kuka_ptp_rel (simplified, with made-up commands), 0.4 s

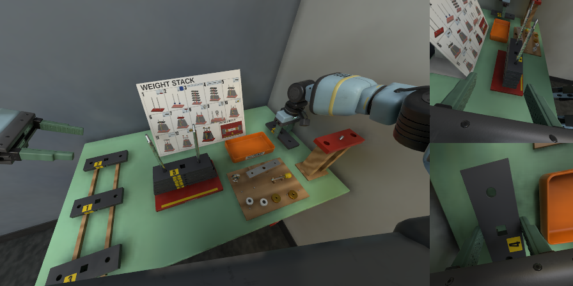R joints 123 37 -120 58 108 -69 2, 638 -377 47, 0 -1 -100, -25 97 -1, 56. L joints 113 82 -80 107 -39 63 -65, 471 304 260, 17 -83 -53, -98 -20 0, 74. Torso joints 379. Base. Head -7 49. Camera 202 -10 518, 65 -8 -75, -12 -99 0

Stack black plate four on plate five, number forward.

R: PTP_REL {A1 7.01, A2 4.84, A3 -2.15, A4 20.79, A5 -4.29, A6 1.12, A7 8.54}
R: GRIP(45.8)
L: PTP_REL {A1 -0.16, A2 -0.07, A3 -0.12, A4 -0.06, A5 -0.01, A6 -0.11, A7 -0.15}
SET_torso({t1 1.2})
